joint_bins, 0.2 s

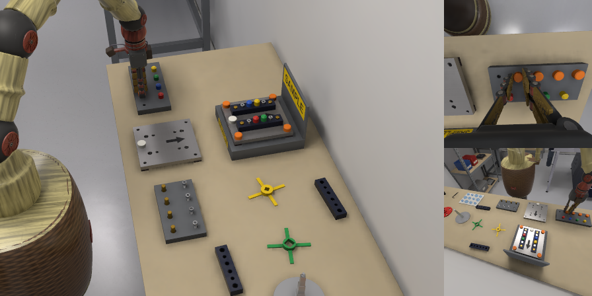R joints -55 40 24 78 0 37 54, 412 541 45, 1 1 -100, -1 100 1, 22. Torso joints 265. Base. Camera 308 -1055 1298, 17 70 -69, 97 -23 0

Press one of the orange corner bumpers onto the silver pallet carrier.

128 124 127 130 128 131 128 0 128 128 128 128
